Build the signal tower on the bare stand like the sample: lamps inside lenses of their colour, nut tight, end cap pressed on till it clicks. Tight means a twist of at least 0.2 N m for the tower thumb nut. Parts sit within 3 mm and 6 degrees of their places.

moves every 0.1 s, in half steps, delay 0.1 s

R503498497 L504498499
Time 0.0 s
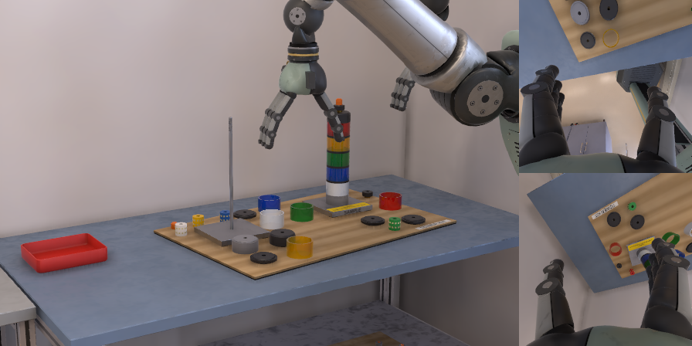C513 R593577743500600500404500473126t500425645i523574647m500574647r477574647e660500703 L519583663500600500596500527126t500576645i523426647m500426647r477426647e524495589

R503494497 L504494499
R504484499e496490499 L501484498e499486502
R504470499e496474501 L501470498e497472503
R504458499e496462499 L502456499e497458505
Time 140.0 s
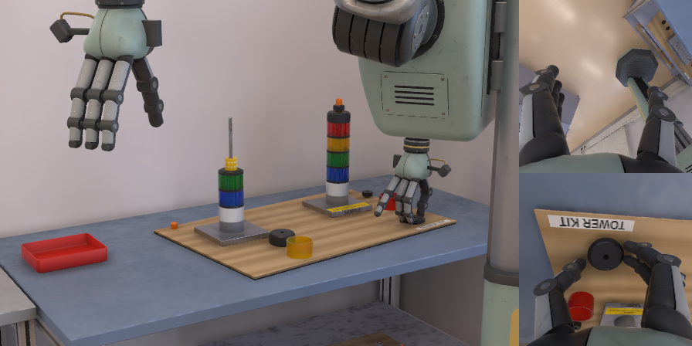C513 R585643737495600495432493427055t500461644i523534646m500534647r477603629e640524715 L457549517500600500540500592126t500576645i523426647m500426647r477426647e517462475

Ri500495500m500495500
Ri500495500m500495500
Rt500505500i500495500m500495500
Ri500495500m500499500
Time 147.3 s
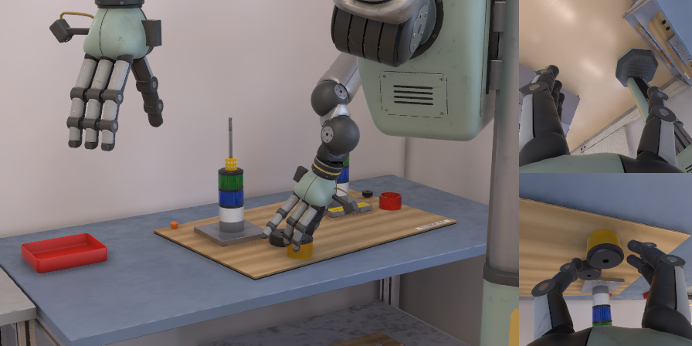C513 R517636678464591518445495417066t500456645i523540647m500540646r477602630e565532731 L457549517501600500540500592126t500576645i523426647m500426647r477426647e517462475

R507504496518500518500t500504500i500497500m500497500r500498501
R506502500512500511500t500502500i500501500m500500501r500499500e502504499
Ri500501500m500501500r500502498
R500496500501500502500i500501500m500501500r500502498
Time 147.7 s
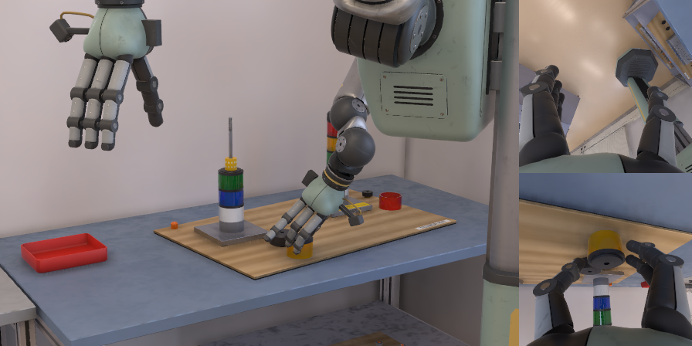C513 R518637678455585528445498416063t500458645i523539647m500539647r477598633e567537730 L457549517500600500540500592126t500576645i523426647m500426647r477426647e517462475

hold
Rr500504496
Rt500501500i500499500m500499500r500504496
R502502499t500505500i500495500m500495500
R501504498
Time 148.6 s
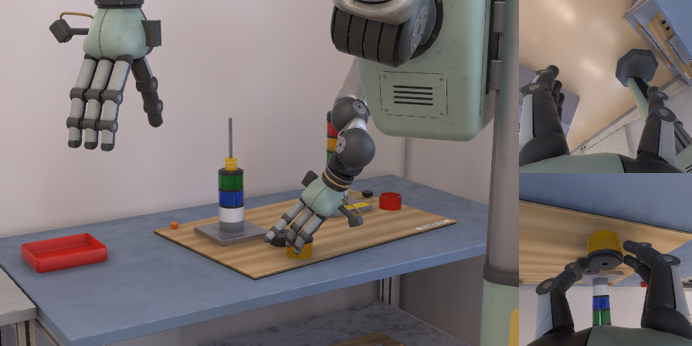C513 R517637677455585528445498416053t500463645i523533647m500534647r477598633e566536730 L457549517501600500540500592126t500576645i523426647m500426647r477426647e517462475

Rt500499500i500495500
Ri500495500
Ri500499500
Rt500505499i500498499m500497499r500504497
Rt500509499i500496499m500494499r500501499
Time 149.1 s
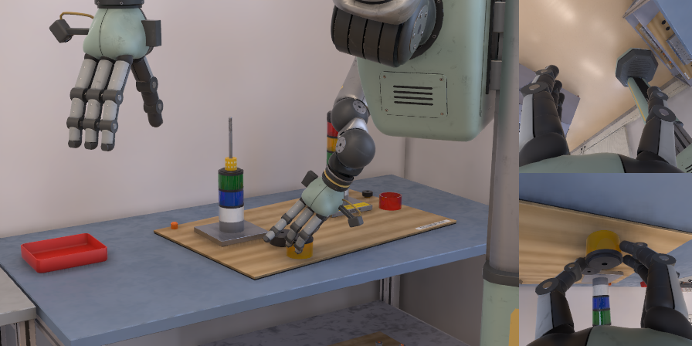C513 R517637677455585528445498416054t500462645i523529647m500534647r477598633e566536730 L457549517501600500540500592126t500576645i523426647m500426647r477426647e517462475

Rt500512498i500493498m500492498r500497502
Rm500492499r500493505
Ri500492498m500491498r500494505
R502498499m500491499r500493505
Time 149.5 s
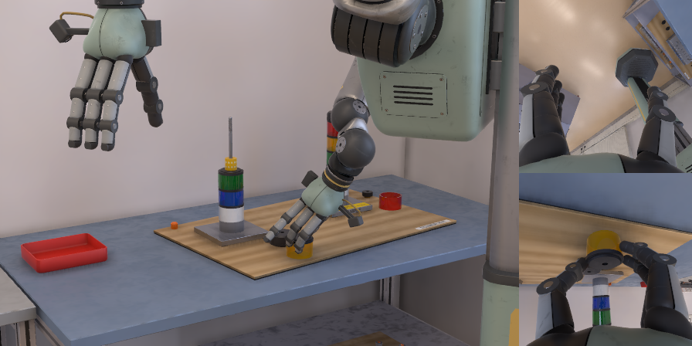C513 R517637677455585528445498416050t500465645i523529646m500533646r477595635e566536730 L457549517501600500540500592126t500576645i523426647m500426647r477426647e517462475

R500482500i500493499r500493504
R501464502r500494504e536526502
R500452508r500493504e527530498
R492436523500500500500r500493504e496498501
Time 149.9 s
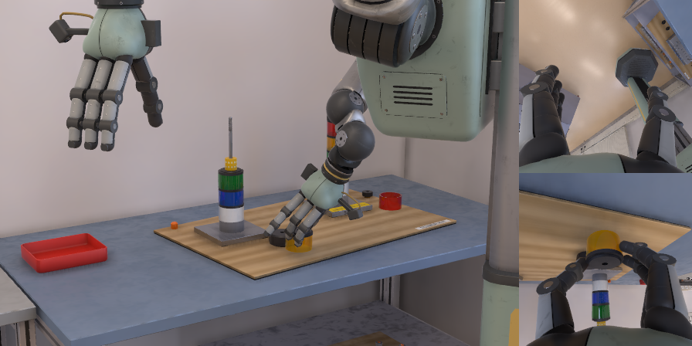C513 R517632677455585527446498416050t500465645i523528646m500533647r477588640e570539730 L457549517501600500540500592126t500576645i523426647m500426647r477426647e517462475

R483418539e490460509
R476412553502498499500e520438517
R476414559r500497501
R475416562500498500500
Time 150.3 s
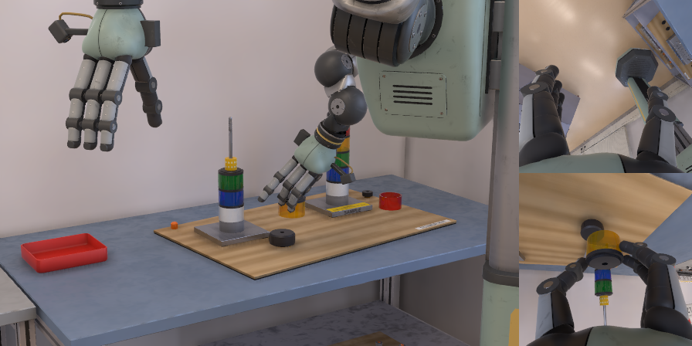C513 R513615686454585527447498415050t500465645i523528646m500533647r477582644e573533732 L457550517501600500540500592126t500576645i523426647m500426647r477426647e517461475

R473416563500498500500r500497501
R473418563500498500500
R471418561500496500500
R469418562
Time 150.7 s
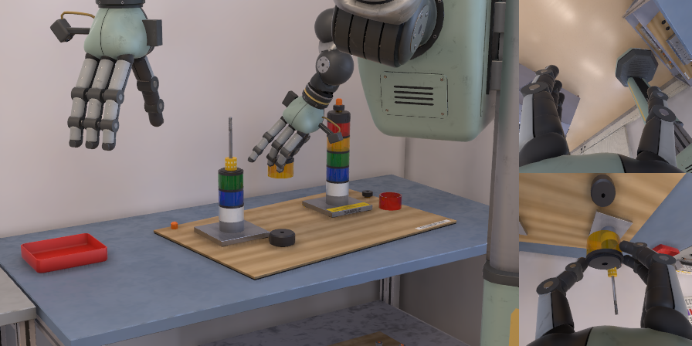C513 R507597699454585526448498415050t500465645i523528646m500533647r477579645e587522734 L457549517500600500540500592126t500576645i523426647m500426647r477426647e517462475

R471420561500498500500
R471416561501498502500
R470416559501496502500
R462416553
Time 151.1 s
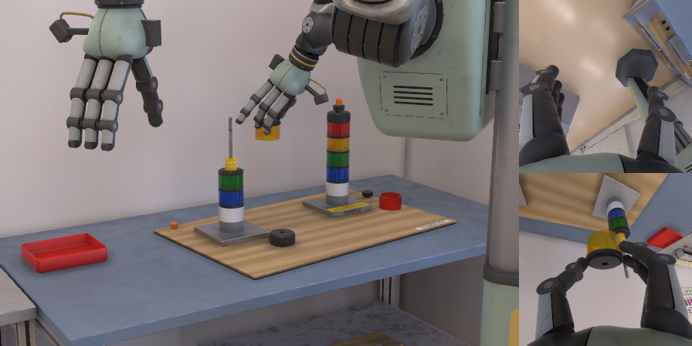C513 R500579713453585525450498413050t500465645i523528646m500533647r477578645e595516734 L457549517501600500540500592126t500576645i523426647m500426647r477426647e517462475

R454420541502498499500e467470502
R441438505500498500500e440462502
R432462469500498500500e418454498
R440502454e421460495
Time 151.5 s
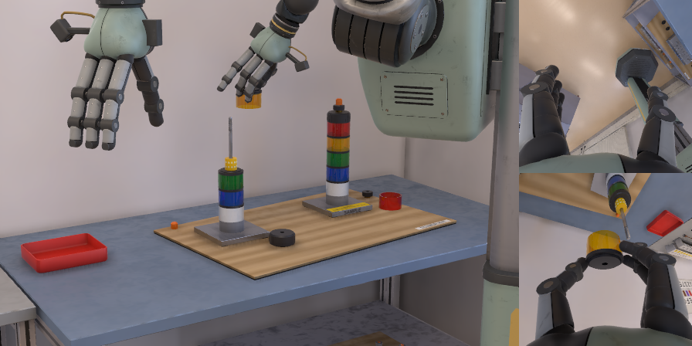C513 R489565718453585523452497412050t500465645i523528646m500533647r477578645e589510734 L457549517500600500540500592126t500576645i523426647m500426647r477426647e517462475

R457538457502498501500e439476493
R482554474
R499550490
R506530500
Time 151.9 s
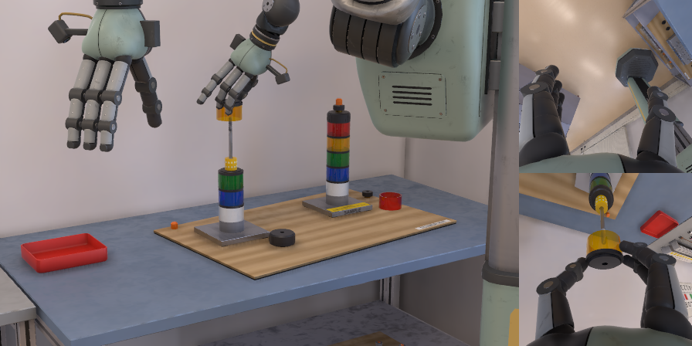C513 R481572710453585524453498412050t500465645i523528646m500533647r477578645e576505733 L457549517501600500540500592126t500576645i523426647m500426647r477426647e517462475

R504510501
R502500499
hold
hold
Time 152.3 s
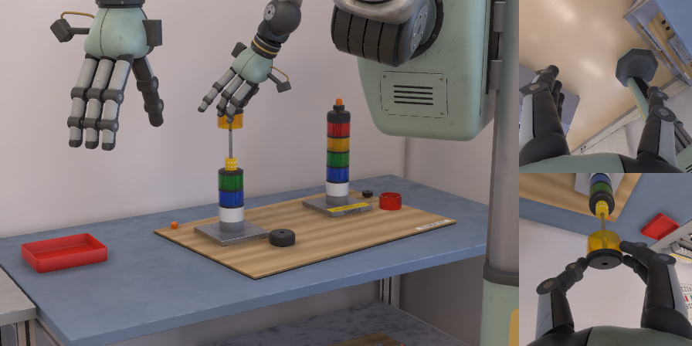C513 R481575711452585524453498412050t500465645i523528646m500533647r477578645e576507733 L457549517500600500540500592126t500576645i523426647m500426647r477426647e517462475

hold
hold
R504502499
R503506497
R501506498
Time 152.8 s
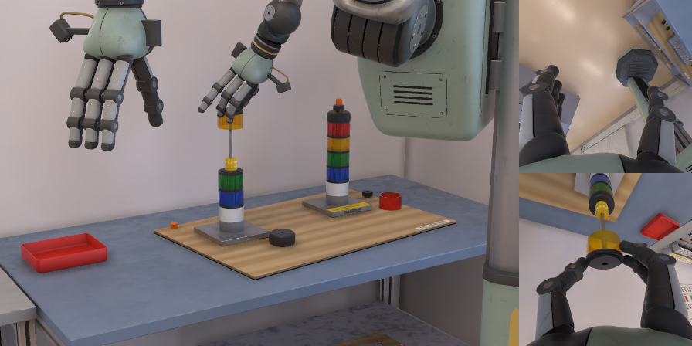C513 R481576710452585524453498412050t500465645i523528646m500533647r477578645e576507733 L457549517501600500540500592126t500576645i523426647m500426647r477426647e517462475

R502504499
R502504499
R504504499
R504504499
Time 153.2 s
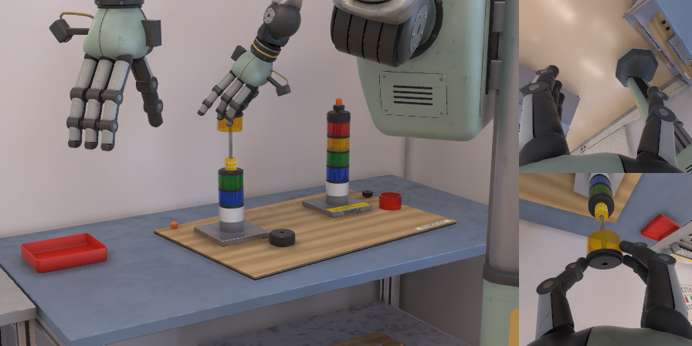C513 R481577710452585523453498412050t500465645i523528646m500533647r477578645e576507733 L457549517501600500540500592126t500576645i523426647m500426647r477426647e517462475

R502504499
R502504499
R502502499
R502502499
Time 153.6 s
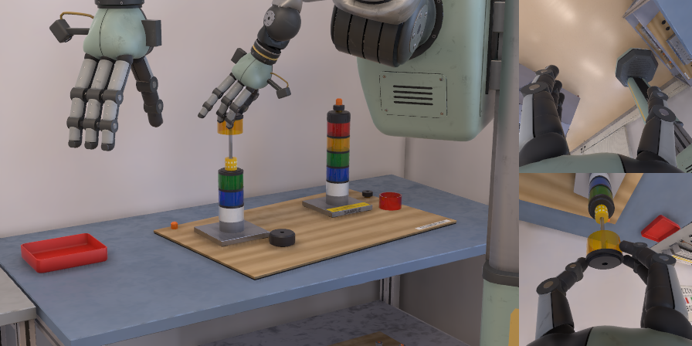C513 R481578710452585524453498412050t500465645i523528646m500533647r477578645e576508733 L457549517501600500540500592126t500576645i523426647m500426647r477426647e517462475

R502504499
R502506499
R502506499
hold
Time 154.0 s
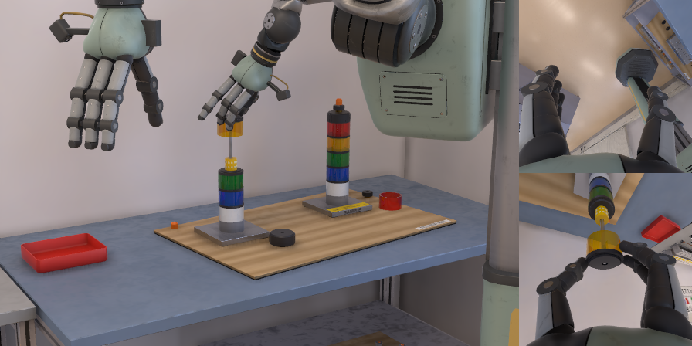C513 R481580710452585524453498412050t500465645i523528646m500533647r477578645e576508733 L457549517501600500540500592126t500576645i523426647m500426647r477426647e517462475

hold
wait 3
R504498499
hold
hold
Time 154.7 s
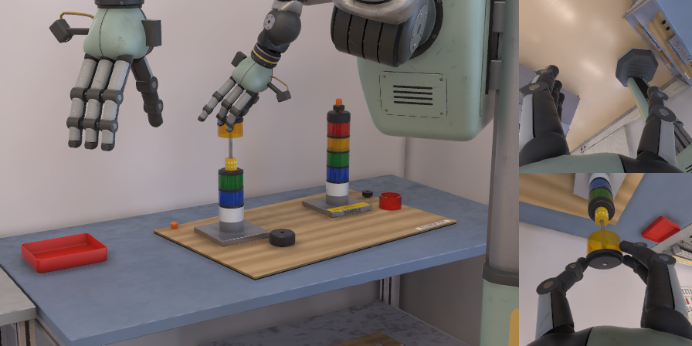C513 R481580710452585524453498412050t500465645i523528646m500533647r477578645e576509733 L457549517501600500540500592126t500576645i523426647m500426647r477426647e517462475

R504518499
R504538499498500501500
R502554501
R504560501
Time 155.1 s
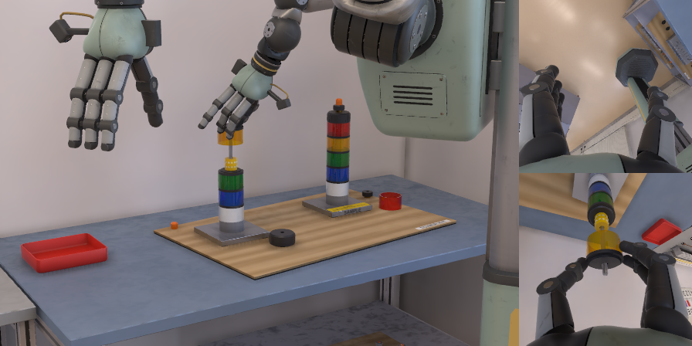C513 R481585710452585523453497412050t500465645i523528646m500533647r477578645e576511733 L457549517501600500540500592126t500576645i523426647m500426647r477426647e517462475

R504558499500500500500e494518500
R504548499e494512500
R502534499500500500500
R504522499
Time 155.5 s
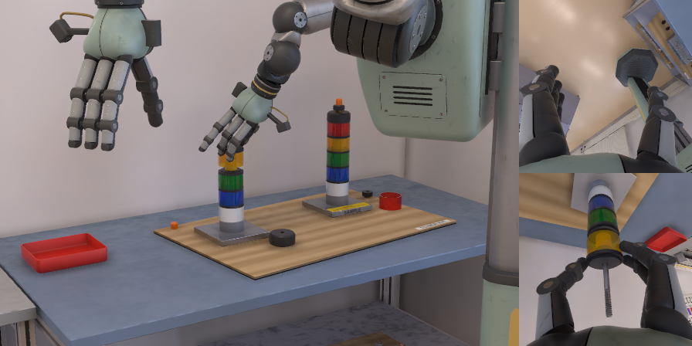C513 R481597710453585523453497412050t500465645i523528646m500533647r477578645e575515734 L457549517501600500540500592126t500576645i523426647m500426647r477426647e518462475

R503510497
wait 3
R502500499t500505499i500496499m500496499
Rt500501500i500500501m500499500
Rt500499500i500501500m500501500
Ri500501500m500501500
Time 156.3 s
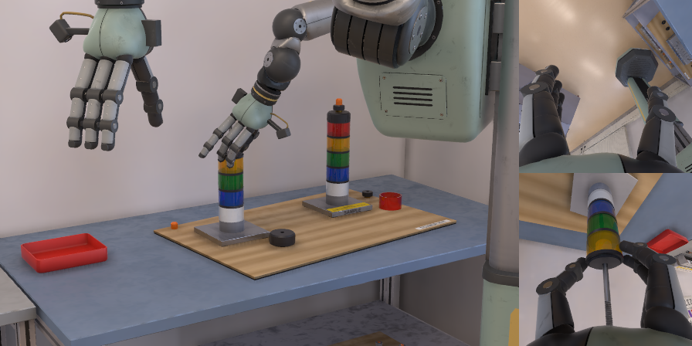C513 R481600710452585523453497412052t500464645i523529647m500533647r477578645e575516734 L457549517501600500540500592126t500576645i523426647m500426647r477426647e518462475

R502500499t500499500i500501500m500501500
Rt500499500i500502500m500501500
Rt500495500i500505500m500505500r500502499
R506496498t500490500i500512500m500508500r500512494
R531478493t500492500m500507500r500517490
R558460491t500496500r500516490
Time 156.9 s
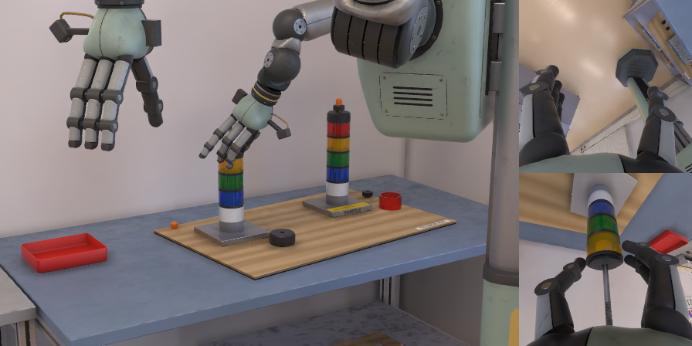C513 R481600710453585523453497412061t500459645i523534647m500538647r477581644e575516734 L457549517501600500540500592126t500576645i523426647m500426647r477426647e518462475

R574452515500502500500t500501500r500513491
R579452545500504500500i500498500m500498500r500510492
R574458570498506501500t500505500i500494500m500494500
R565464583498506501500t500508500i500490500m500491500
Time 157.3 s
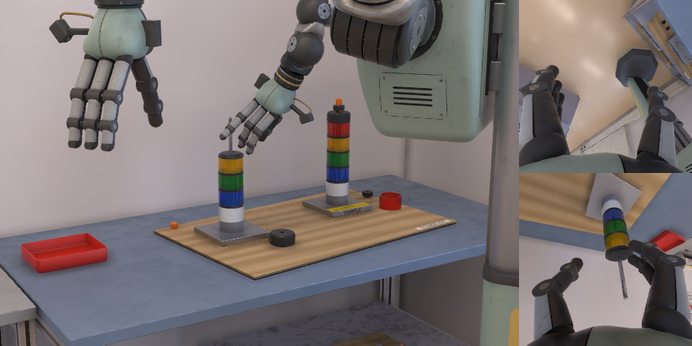C513 R495591713453585524452497412068t500456645i523541647m500542647r477600631e592515734 L457549517501600500540500592126t500576645i523426647m500426647r477426647e518462475

R558468587498506501500t500511500i500488500m500489500
R555468590498508501500t500512500i500490500m500489500
R555468590500508500500t500510500i500495500m500495500
R556470587500508500500t500505500i500497500m500495500
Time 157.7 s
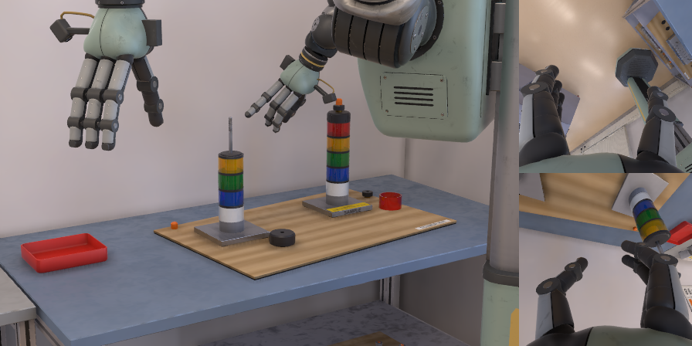C513 R508583732453585524447495415048t500465645i523530647m500531647r477599632e614518729 L457549517501600500540500592126t500576645i523426647m500426647r477426647e517462475

R557470589500508500500t500501500i500498500m500498500
R557470589498508501500t500504499i500495499m500495499r500502498e542514479
R555468590499508502500t500502500i500499500m500499500r500503497e532514482
R554468588501508502500r500504496e521508487
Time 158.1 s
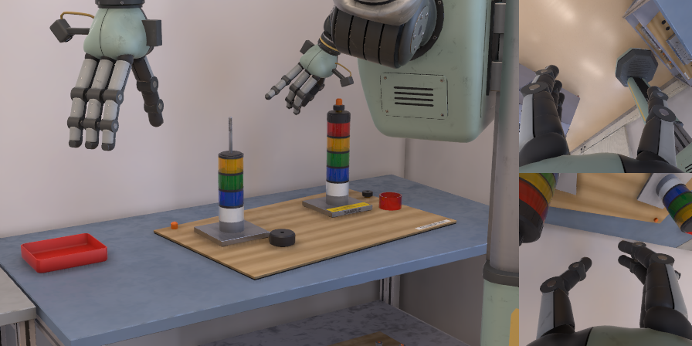C513 R521577752454585526443494418039t500470645i523526647m500527647r477599632e626520724 L457549517501600500540500592126t500576645i523426647m500426647r477426647e517462475

R557468589500508500500m500501500r500504496e514504492
R555470586500508500500i500501500e507502496
R554474588501508502500e505502496
R557482589501510502500
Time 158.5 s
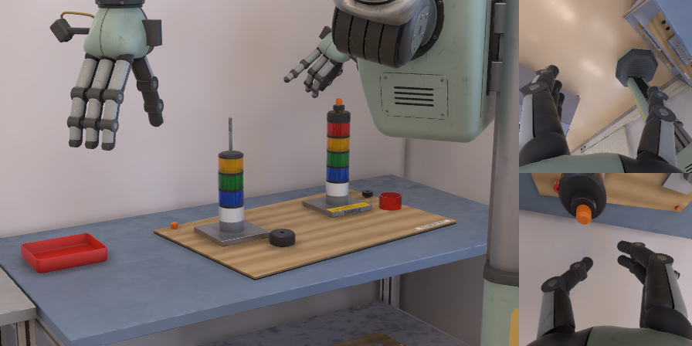C513 R532571771455585528439493421037t500472645i523526647m500526647r477598633e630521722 L457549517500600500540500592126t500576645i523426647m500426647r477426647e517462475

R555506584500510500500
R548536575500508500500r500504496
R535568554500508500500
R522590531501508502500e505510496
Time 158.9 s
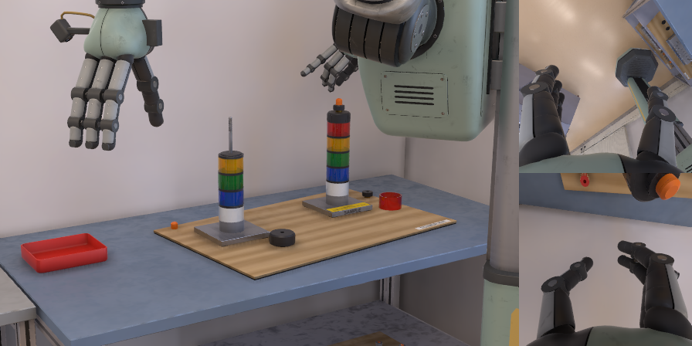C513 R543572790456585530434492425037t500472645i523526647m500526647r477598633e630521722 L457549517500600500540500592126t500576645i523426647m500426647r477426647e517462475

R512604511501508502500r500506494e505514496
R504606499501508502500
R500606494501508502500
R500608494501506502500r500504496
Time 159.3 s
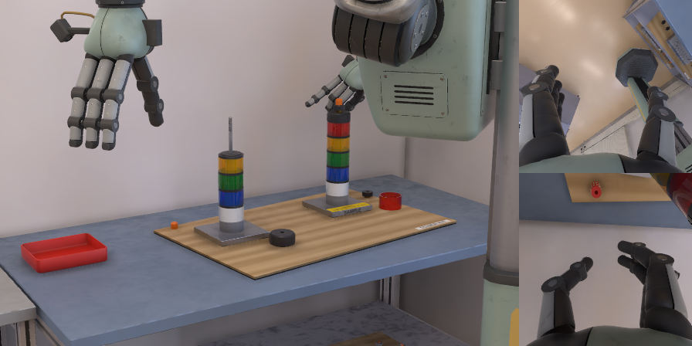C513 R546594795457585532430491429037t500472645i523526647m500526647r477599633e631523721 L457549517500600500540500592126t500576645i523426647m500426647r477426647e517462475

R500606494501506502500
R500604494499506502500
R501586496
R501562496501502502500
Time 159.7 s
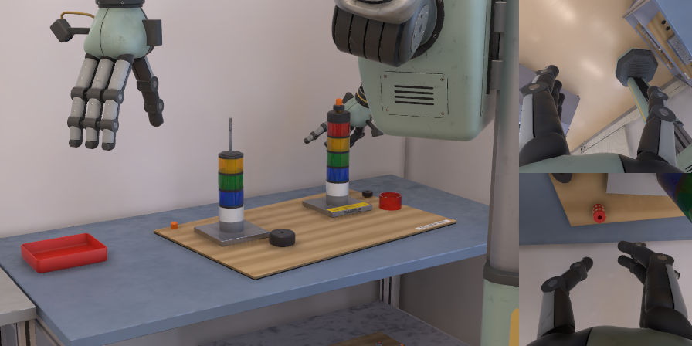C513 R546618795458585533426490433037t500472645i523526647m500526647r477598633e625522724 L457549517500600500540500592126t500576645i523426647m500426647r477426647e517462475

R502536493r500504496
hold
R501498496
hold
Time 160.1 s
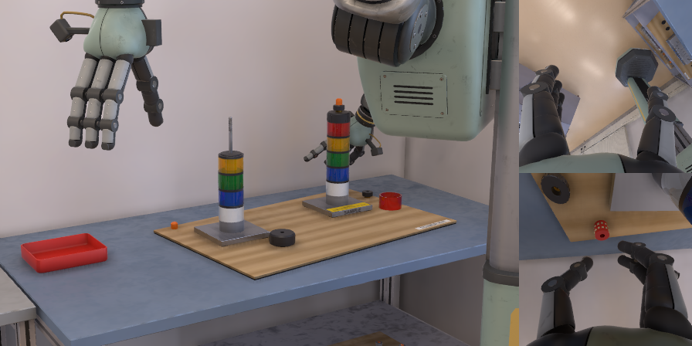C513 R546627794458584534426489434037t500472645i523526647m500526647r477598633e621522726 L457549517500600500540500592126t500576645i523426647m500426647r477426647e517462475

Rr500504496
hold
R499498498
R497498497
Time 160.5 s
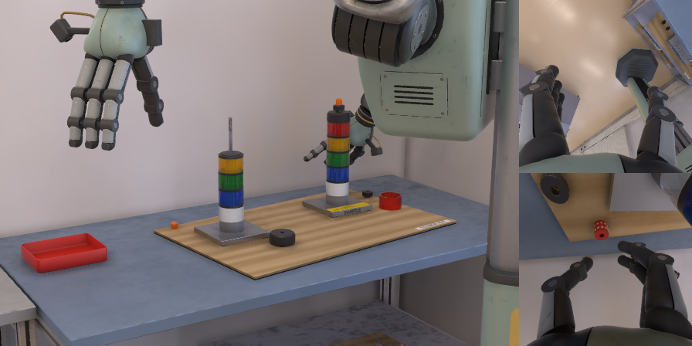C513 R546626794458584534426489434037t500472645i523526647m500526647r477598633e621522726 L457549517500600500540500592126t500576645i523426647m500426647r477426647e517462475

Rr500506494
hold
hold
R503518497r500504496
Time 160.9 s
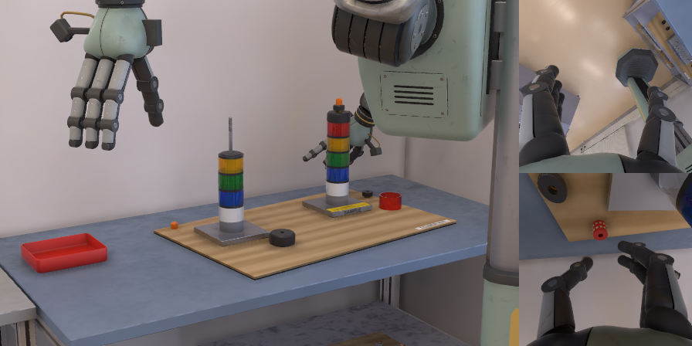C513 R546626794458584534426489434037t500472645i523526647m500526647r477599632e621522726 L457549517500600500540500592126t500576645i523426647m500426647r477426647e517462475

R503538497t500502500i500498500m500498500
R504548499i500499500m500499500
R502544499t500504499i500497499m500497499r500503497
R503536497t500501500i500499500m500499500r500504496
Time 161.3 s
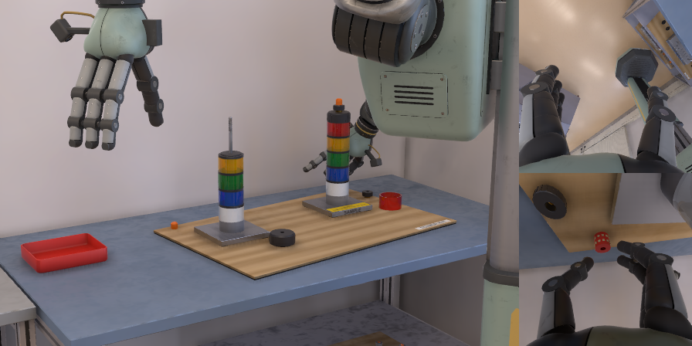C513 R546635794458584533426489434035t500473645i523525647m500525646r477598633e616522728 L457549517500600500540500592126t500576645i523426647m500426647r477426647e517462475

R503524497t500504500i500495500m500496500
R503512497t500504500
R501504498t500505500i500495500m500496500
Rt500505500i500495500m500496500
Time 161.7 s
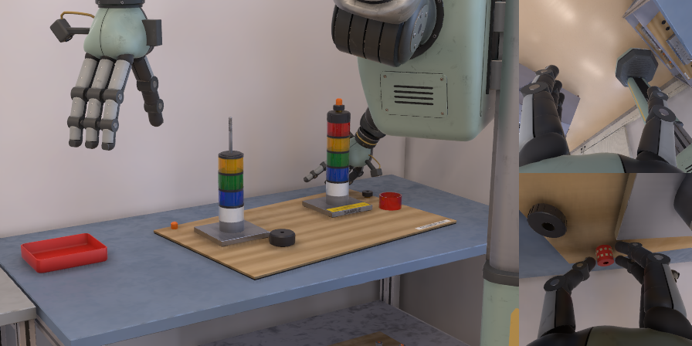C513 R546640794458584533426489434028t500477645i523521647m500522646r477598633e611523730 L457549517500600500540500592126t500576645i523426647m500426647r477426647e517462475

Rt500505500i500495500m500496500
Rm500496500
Rt500502499i500499499m500498499r500504496
Rt500504498i500498499m500496498r500502498
Rt500508497i500496498m500493498r500498501
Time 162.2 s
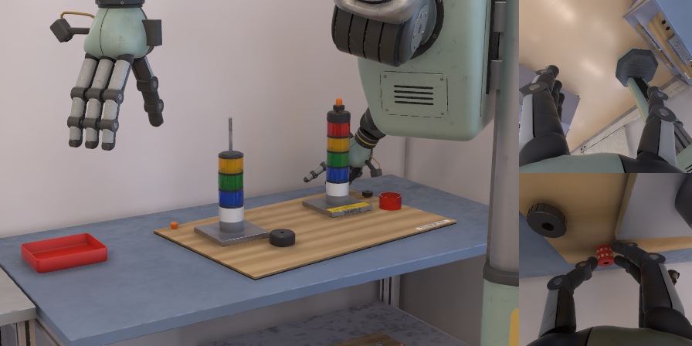C513 R546640794458584534426489434023t500480645i523516646m500520647r477598633e611523730 L457549517500600500540500592126t500576645i523426647m500426647r477426647e517462475

Rm500493498r500496503
Ri500496499m500492498r500495504
Rr500497502
Rm500491497r500498501
hold
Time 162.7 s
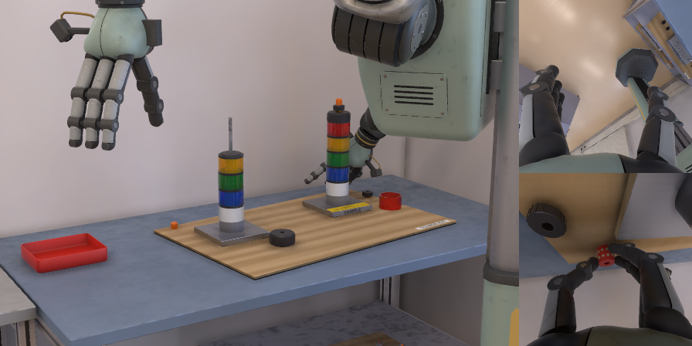C513 R546640794458584534426489434021t500482644i523512645m500521647r477591639e611523730 L457549517500600500540500592126t500576645i523426647m500426647r477426647e517462475

R501496498r500497502
Rr500495503
hold
hold
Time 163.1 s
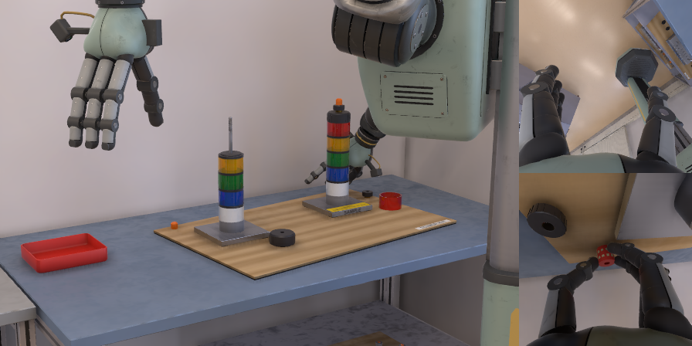C513 R546640794458584534426489434021t500482644i523511645m500520646r477588641e611523730 L457549517500600500540500592126t500576645i523426647m500426647r477426647e517462475

R499468498
R498436501r500498501
R495408504500498500500
R490398507500496500500e542486485
